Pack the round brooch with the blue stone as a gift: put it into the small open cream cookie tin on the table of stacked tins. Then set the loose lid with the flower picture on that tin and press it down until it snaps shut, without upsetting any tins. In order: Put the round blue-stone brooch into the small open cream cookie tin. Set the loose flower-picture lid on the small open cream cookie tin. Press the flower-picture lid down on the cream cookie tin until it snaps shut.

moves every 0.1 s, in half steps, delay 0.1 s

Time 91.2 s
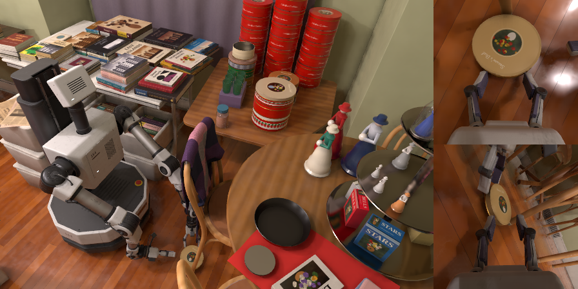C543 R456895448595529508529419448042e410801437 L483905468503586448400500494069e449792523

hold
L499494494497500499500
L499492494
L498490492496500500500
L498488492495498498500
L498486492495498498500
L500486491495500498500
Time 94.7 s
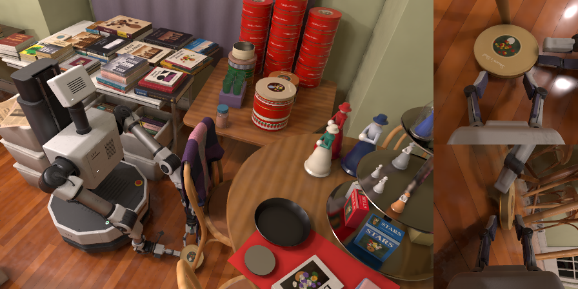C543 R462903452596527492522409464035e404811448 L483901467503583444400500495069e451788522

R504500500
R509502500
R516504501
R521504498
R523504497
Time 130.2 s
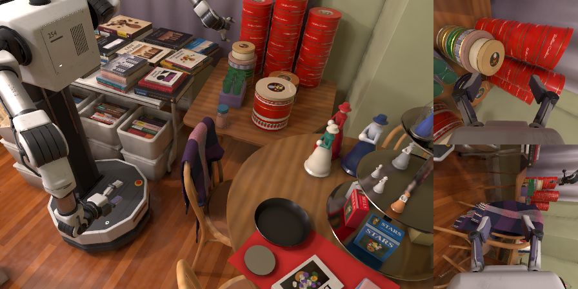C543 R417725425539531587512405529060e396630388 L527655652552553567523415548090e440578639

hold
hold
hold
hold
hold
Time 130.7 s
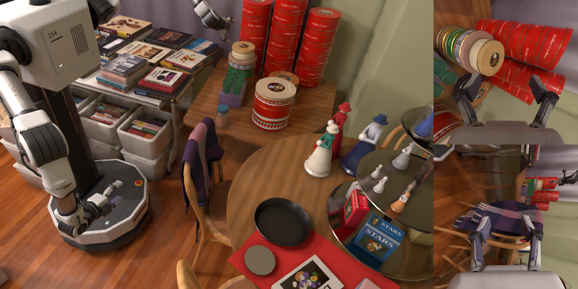C543 R417725425539531587512405529060e396630388 L527655652552552568524415548090e441578638

hold
hold
hold
hold
hold
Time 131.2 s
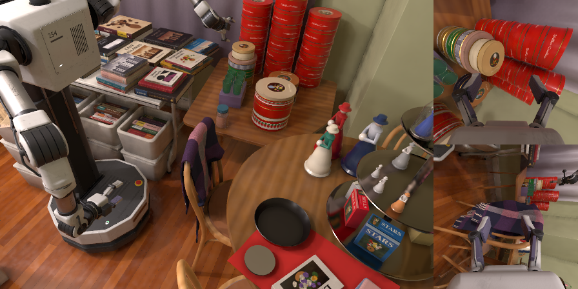C543 R418725425539531587512405529060e396630388 L527655652552552568524415548090e441578638

done
